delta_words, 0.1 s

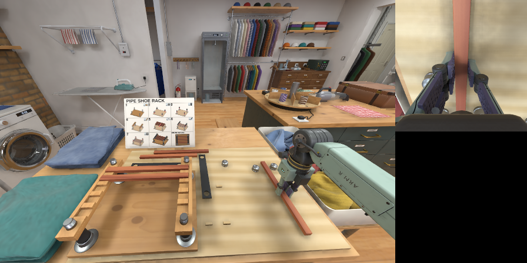R 335 471 318, 0 100 0, -100 0 -5, 19. Base. Camera 510, 0 52 85, 100 0 0

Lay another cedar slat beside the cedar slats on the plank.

R left 2 up 41 near 1 close 19
